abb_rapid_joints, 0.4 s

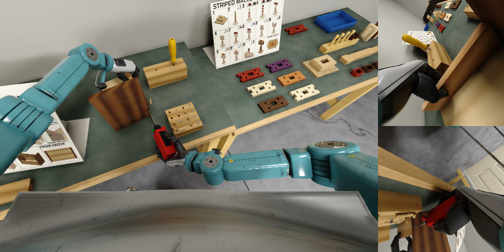R joints 41 23 -101 101 -33 -31 -52, 354 88 851, 84 54 -1, -38 59 -71, 36, tips 6 22 123, 21 70 125, 5 76 126. L joints 55 27 -46 48 73 -48 -65, 639 259 863, 25 14 -96, -51 86 -1, 11, tips 14 -35 124, 21 -60 125, 6 -61 125. Torso joints 372. Base. Head 0 62. Camera 112 0 1409, 47 0 -88, 0 -100 0
T_ROB_R: MoveAbsJ [40.7,22.7,-100.5,100.8,-32.6,-30.9,-52.1], vmax, fine, tool0;
T_ROB_R: g_MoveTo 35.7;
T_ROB_R: Set_thumb [5.9,22.3,122.9];
T_ROB_R: Set_index [21.3,70.0,125.1];
T_ROB_R: Set_middle [5.3,76.1,125.6];
T_ROB_L: MoveAbsJ [54.9,26.5,-45.8,48.3,73.2,-47.9,-64.7], vmax, fine, tool0;
T_ROB_L: g_MoveTo 11.2;
T_ROB_L: Set_thumb [13.9,-34.7,123.7];
T_ROB_L: Set_index [20.7,-60.4,125.2];
T_ROB_L: Set_middle [6.1,-61.2,125.3];
Set_torso [372.3];
Set_base [0.0,0.0,0.0];
Set_head [-0.1,61.9];

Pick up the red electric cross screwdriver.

T_ROB_R: MoveAbsJ [41.5,22.0,-99.8,99.8,-32.1,-30.1,-51.6], vmax, fine, tool0;
T_ROB_R: g_MoveTo 21.2;
T_ROB_R: Set_thumb [18.3,56.8,111.3];
T_ROB_R: Set_index [19.9,47.4,118.0];
T_ROB_R: Set_middle [4.7,60.3,121.4];
T_ROB_L: MoveAbsJ [54.4,26.7,-46.1,49.3,73.2,-48.5,-64.1], vmax, fine, tool0;
T_ROB_L: g_MoveTo 0.4;
T_ROB_L: Set_thumb [22.0,-77.5,97.8];
T_ROB_L: Set_index [19.6,-30.3,109.3];
T_ROB_L: Set_middle [5.2,-44.0,117.1];
Set_base [0.1,-0.1,0.0];
